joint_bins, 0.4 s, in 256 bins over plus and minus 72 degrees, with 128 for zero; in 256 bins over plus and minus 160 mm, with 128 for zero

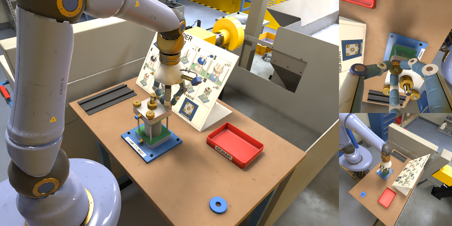R joints 13 13 19 107 -5 61 -152, 465 22 166, -1 0 -100, -94 35 1, 19, tips 0 -16 144, 15 9 145, -17 7 145. Torso joints 514. Base. Camera 1 -407 646, 57 52 -64, 69 -72 3

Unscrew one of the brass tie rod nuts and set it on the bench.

128 128 128 128 128 128 128 10 128 112 138 150 141 145 103 138 147 128 128 128 128
